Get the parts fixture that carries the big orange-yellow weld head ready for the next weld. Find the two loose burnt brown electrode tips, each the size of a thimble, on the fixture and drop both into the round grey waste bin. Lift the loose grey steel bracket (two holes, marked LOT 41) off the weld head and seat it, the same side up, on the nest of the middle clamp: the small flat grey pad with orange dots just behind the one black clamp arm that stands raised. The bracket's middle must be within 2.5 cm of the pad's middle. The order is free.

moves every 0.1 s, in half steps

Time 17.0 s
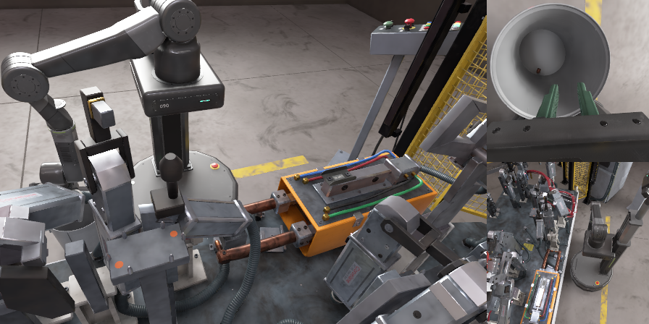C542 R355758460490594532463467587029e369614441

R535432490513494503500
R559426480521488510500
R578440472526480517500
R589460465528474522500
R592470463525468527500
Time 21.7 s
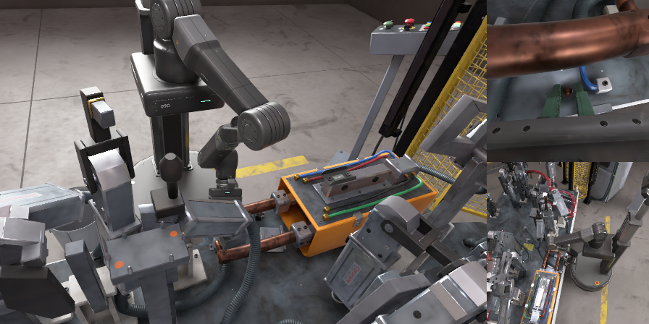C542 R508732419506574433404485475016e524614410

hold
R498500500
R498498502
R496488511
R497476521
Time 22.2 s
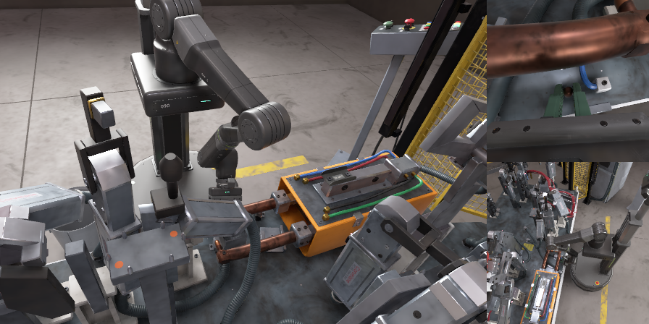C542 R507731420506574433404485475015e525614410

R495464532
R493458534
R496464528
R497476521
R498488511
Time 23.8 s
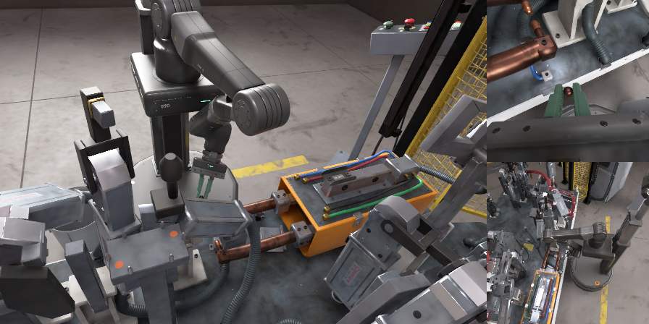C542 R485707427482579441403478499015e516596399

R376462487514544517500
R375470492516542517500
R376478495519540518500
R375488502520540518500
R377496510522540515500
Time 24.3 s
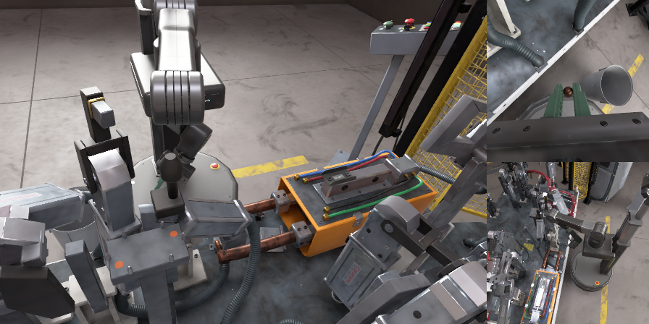C542 R448699425449581471416458534015e473583383

R377504518525538513500
R378512524527536508500
R381520527526536504500
R384526533527534500500
R390532537525534494500
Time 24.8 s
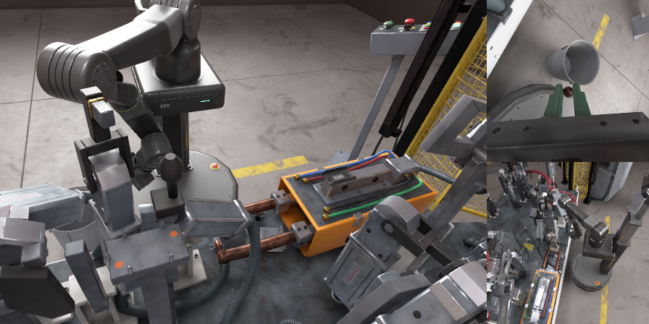C542 R415704432441580512433443548015e428577387

R394536540523532491500
R399540542517530486500
R403542543514528482500
R405546542510526481500
R407550542503524479500
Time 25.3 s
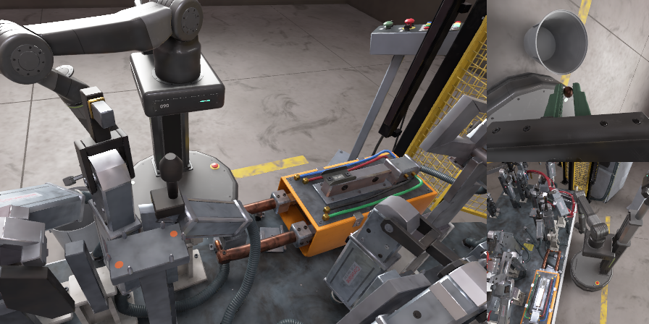C542 R387715443461583539440444557015e392579406

R409554541499522478500
R411556543495518479500
R416564544490514482500
R421572543486512483500
R435582537487508487500
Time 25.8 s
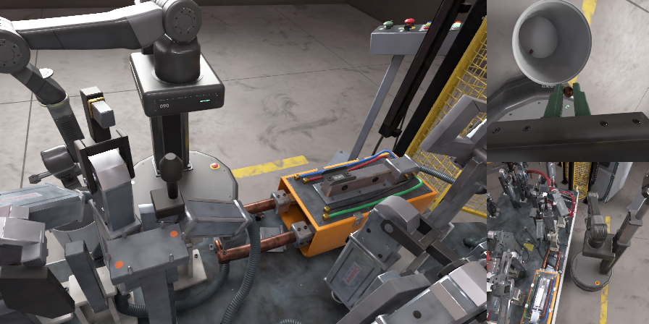C542 R365730454483590539440459569015e370589431

R447592530488504492500
R464600521491502496500
R479598509494500499500
R492578502
R498552500498498502514
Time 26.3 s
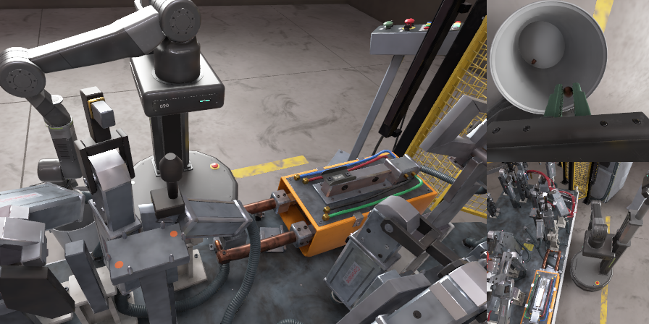C542 R354758461491594531441469575015e369612441

R500526500
R502508500500500500500
R502498498
hold
R500498500
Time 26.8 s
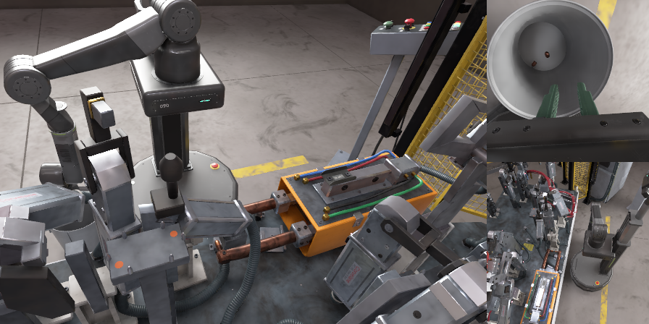C542 R354761461490595531441470574029e370616441

hold
hold
hold
hold
hold
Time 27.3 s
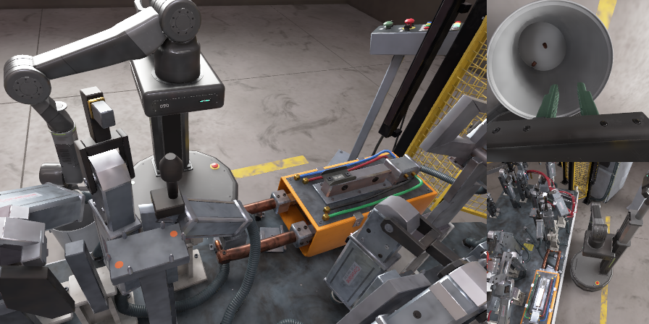C542 R354761461490595531441469574029e370616441

hold
hold
hold
hold
hold
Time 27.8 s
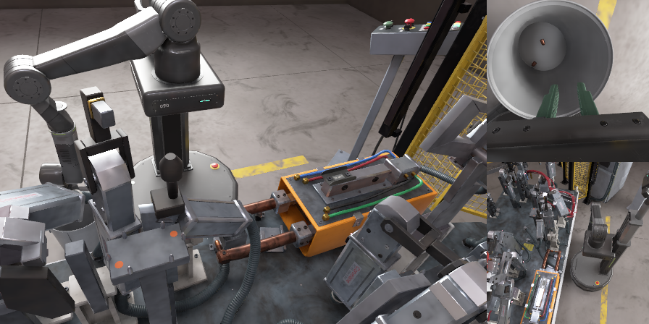C542 R354761461490595531441469574029e370616441

R500472502500500500540
R502444502502500500540
R508416498502502500540
R517398494504502499540
R526386490506504501529
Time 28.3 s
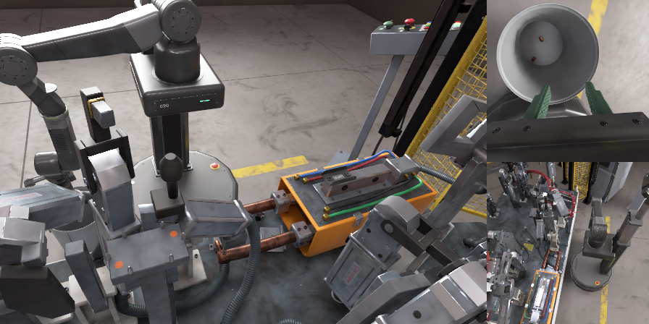C542 R355747460491594532441469575054e366599439

R540386485509506502500
R553388480511506502500
R563392479513508503500
R568398476514508507500
R574402473514506509500
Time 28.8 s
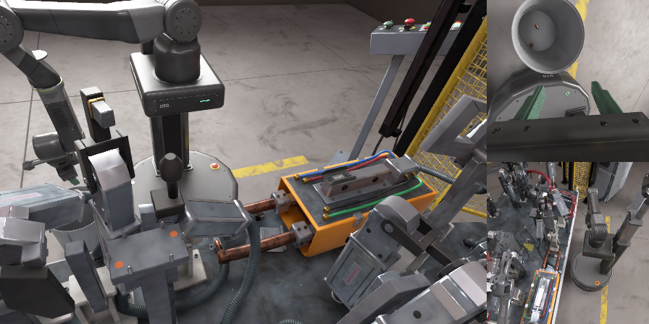C542 R369714454489590542447459574072e375571424

R577406470514504509500
R578410472515502511500
R580412474515500513500
R584414473513498513500
R586416472510496516500
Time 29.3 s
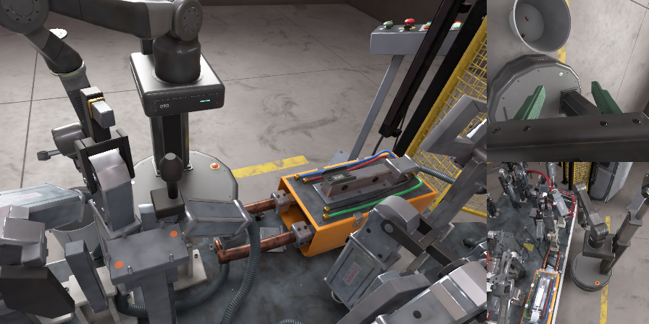C542 R388692447481583552453445569072e404551403

R588418474510492516500
R592422473508490517500
R597426474504488518500
R597428476500484518500
R597432478498482519500
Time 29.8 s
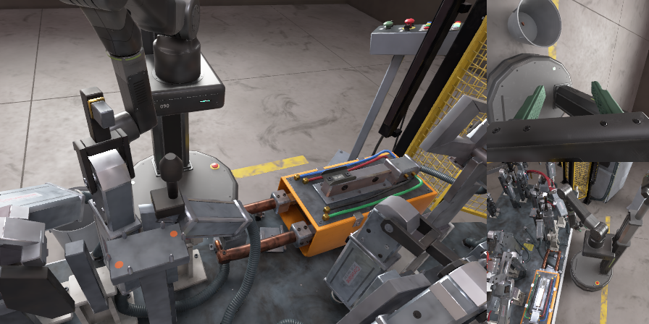C542 R416668438460575553457434561072e448535393

R599436477496482517500
R601440477491480516500
R606446478487480513500
R609450481484480510500
R613456482481482506500
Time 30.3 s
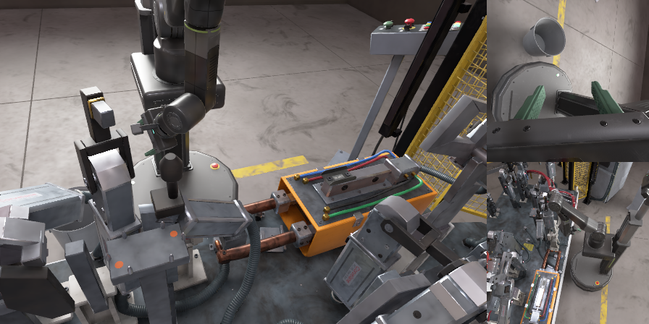C542 R444652432440572536455433560072e494520408

R615460482478486503500
R615466484475488498500
R618472487473492492500
R621476489476496487500
R623478488478500485500
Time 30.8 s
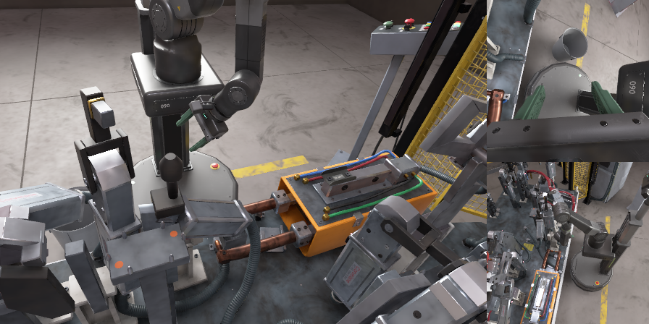C542 R477643428440579512447450568072e516506437

R624482488480502482500
R627484491481504480500
R632488495483508479500
R633494496487510478500
R631500499489510478500
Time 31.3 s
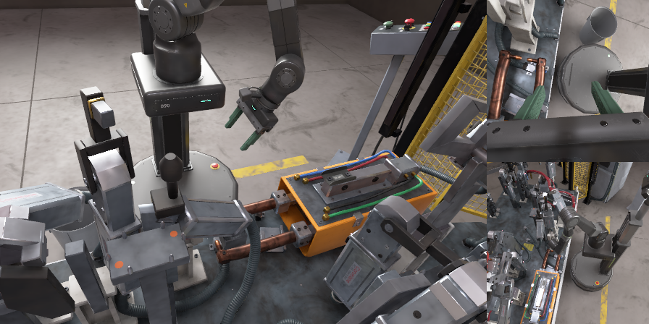C542 R512639426455589500444472578072e522500454

R630504501491510477500
R630506503493512477500
R628504506495512477500
R629506508497512478500
R629508508497512478500
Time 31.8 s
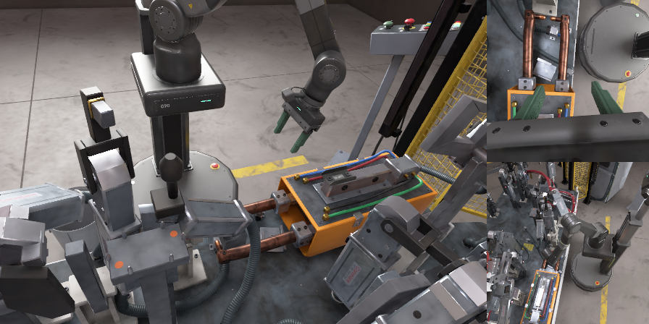C542 R548640428473596498449488585072e529504461

R631512507497512478500
R631516507499512478500
R629522508501512477500
R623528507501512479500
R610542508502510481500
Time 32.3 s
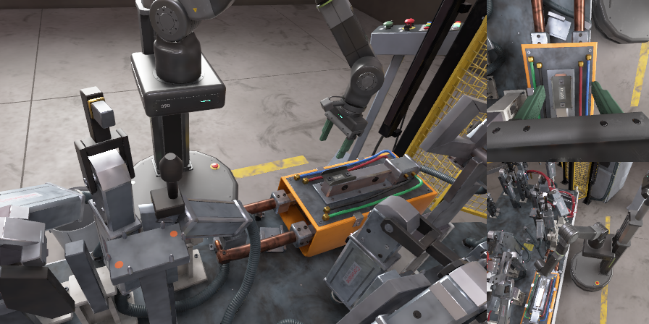C542 R583645430491600499458497591072e541514464

R592556508502508483500
R557556506502504489500
R523548503501502494500
R504526499
R500508498
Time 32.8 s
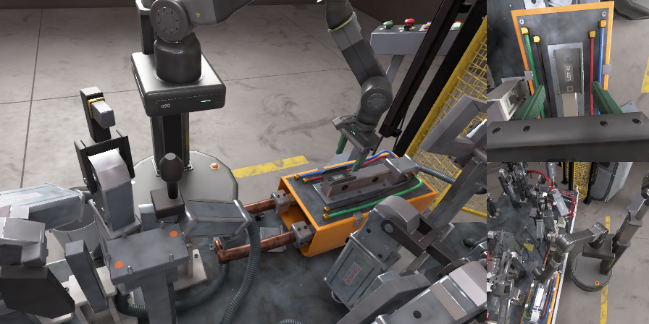C542 R597658432499600500461499592072e549526463

hold
hold
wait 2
R496498501
hold
R496496501
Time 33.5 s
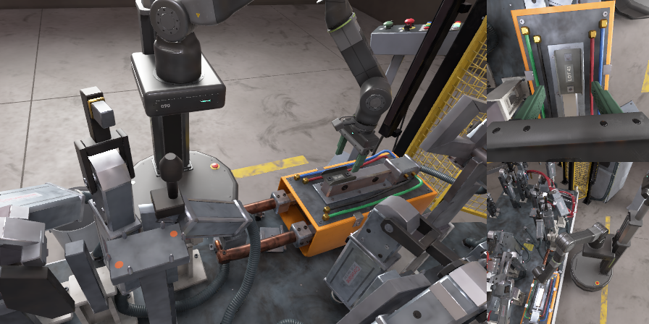C542 R596658432500600500461500592072e549526463

hold
hold
hold
R497518503
R497536505500502500500
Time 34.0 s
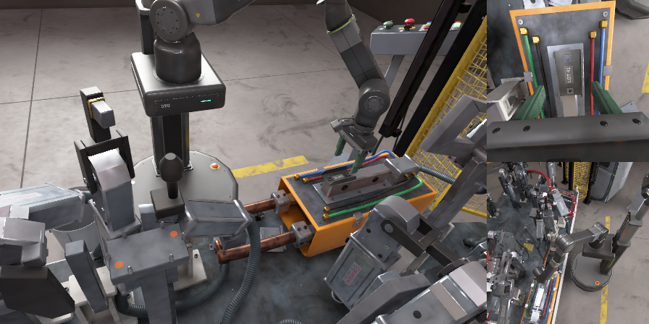C542 R596661432499600500462500592072e550527463

R499542504
R499540504
R497538503498500498500
R498536502
R498530502
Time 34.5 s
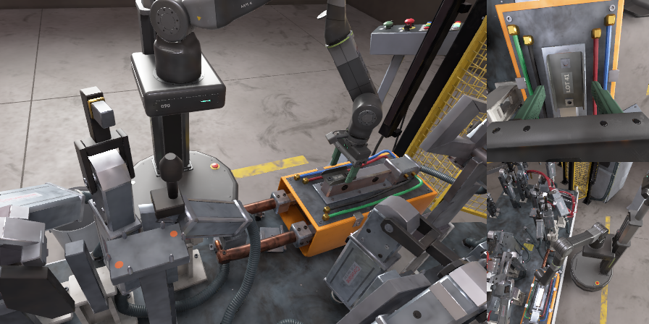C542 R596672433500600499462501593072e554535463

R498524500
R498512500
hold
R498498500
R498498500500500500460
R498498500500500500460
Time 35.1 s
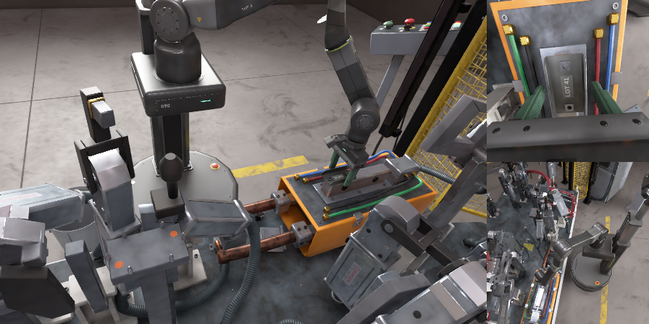C542 R596675433500600499462501593072e555538462

R498498500500500500460
R498498500500500500460
R498498500500500500490
R498498500500500500490
R498494500500500500490
R498476500
R498458500
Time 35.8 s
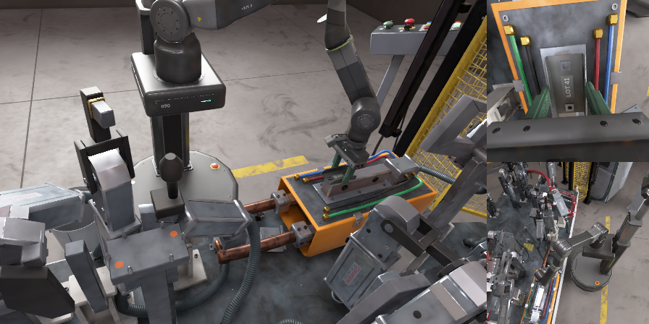C542 R596673433500600500462500593052e554537462

R498450500
R498456500
R498474500
R498490500
hold
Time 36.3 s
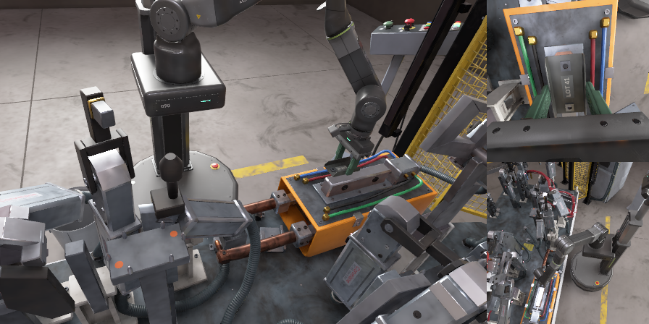C542 R596665433500600500462500593052e552530463

hold
R495472497
R489446488
R471426463
R451420439
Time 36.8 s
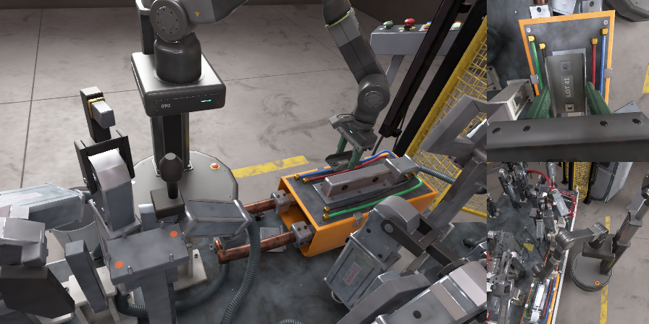C542 R592653427500600499462501593052e546523462

R439424422
R433434415
R433440413
R431444413
R431444411
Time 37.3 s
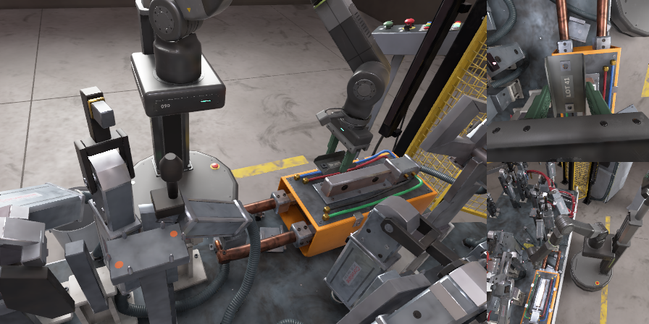C542 R574636403500600500462500593052e531510450

R429442412
R427444412
R427446412
R425448413
R423448413
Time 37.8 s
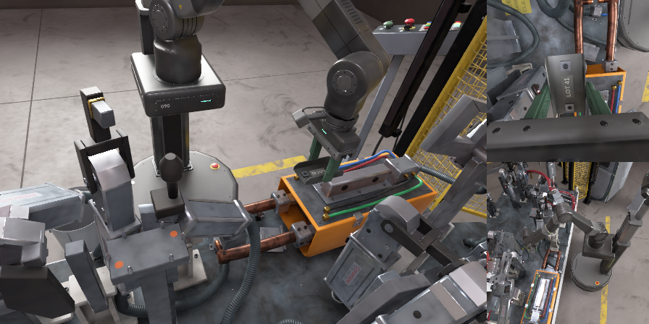C542 R554621378500600500462500593052e516504439

R419450414
R417450414
R418452418500502500500
R418456420
R416460419
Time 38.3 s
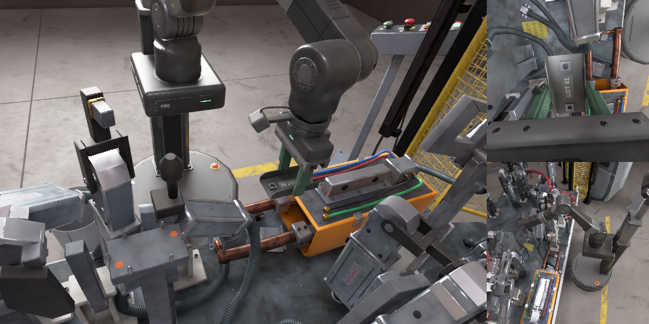C542 R531609355500600500463500593052e502502430

R410464420
R406464421
R403466424
R400472429
R399480435
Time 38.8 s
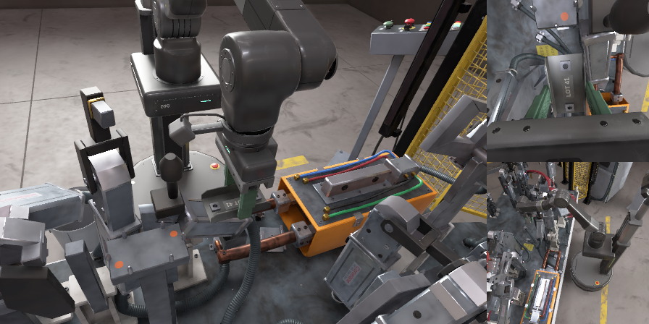C542 R505600334500600500463500593052e490506419

R394486440
R390494447
R391508455
R402520465
R432530479
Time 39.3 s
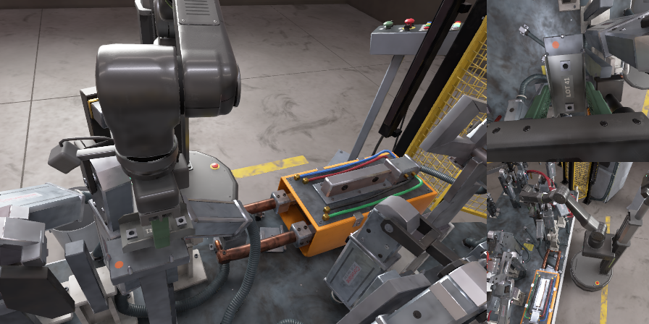C542 R476603321500600500463500593052e477512409

R463532492
R487518499
R497504503
hold
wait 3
R503496503
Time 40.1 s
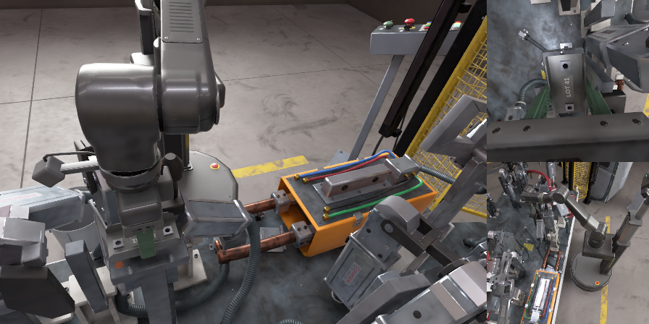C542 R473607320500600500463500593052e475514407

hold
R503498503
hold
hold
R500496502
R502502500
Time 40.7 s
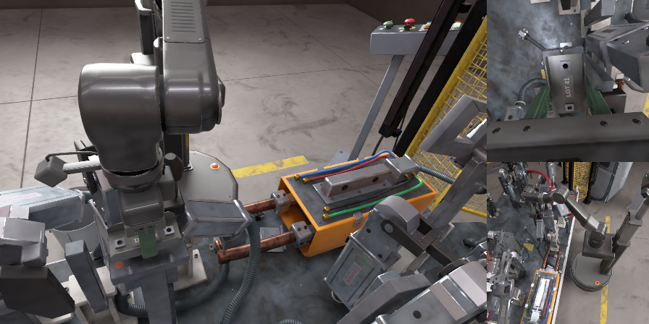C542 R474607320500600500463500593052e475514407

R503510497500500498500
R505516497
R502516498
R500514502
R498514502
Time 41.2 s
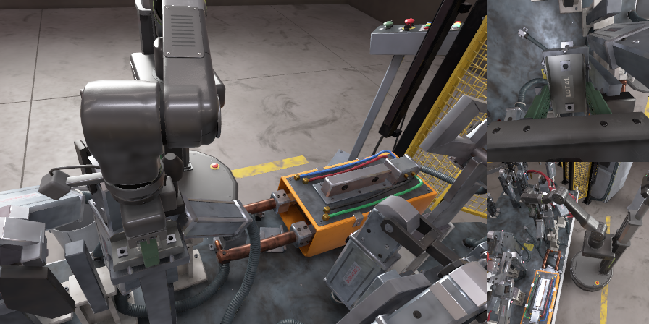C542 R474611319501600500463500593052e475516405

R500510502500500500514
R500504502500500500511
hold
hold
hold
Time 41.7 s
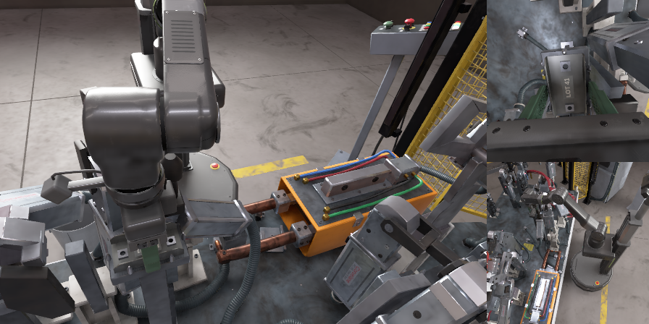C542 R474613319501600500463500593063e475517405

hold
hold
hold
R500480502
R501460504
R503448505
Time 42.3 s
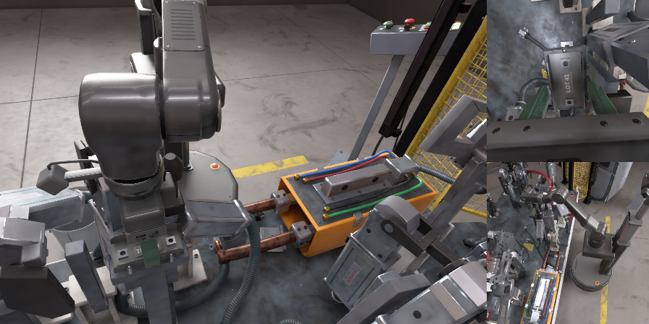C542 R474607320501600500463500593063e475515406

R510446508
R529446510
R546446514
R556446520
R556450520
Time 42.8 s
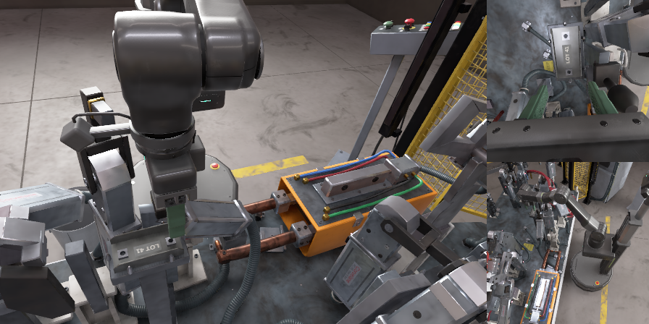C542 R485593323501600500463500593063e479510412

R545462516
R531478511
R516488507
hold
hold
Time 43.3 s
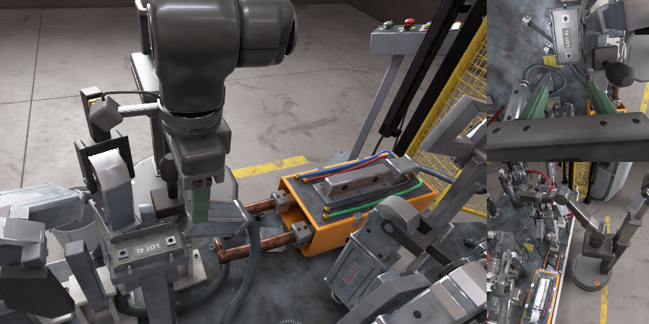C542 R491589325501600500463500593063e482507414

hold
R500498502
hold
hold
hold
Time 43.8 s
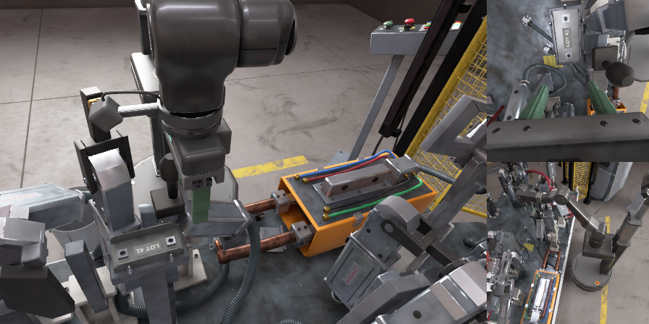C542 R491589324501600500463500593063e482507414

hold
hold
hold
hold
hold
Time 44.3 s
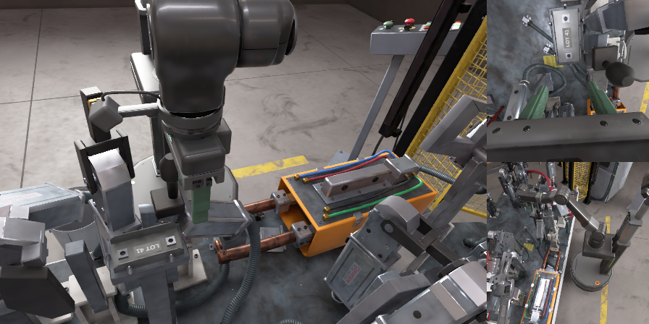C542 R491589324501600500463500593063e482507414

done
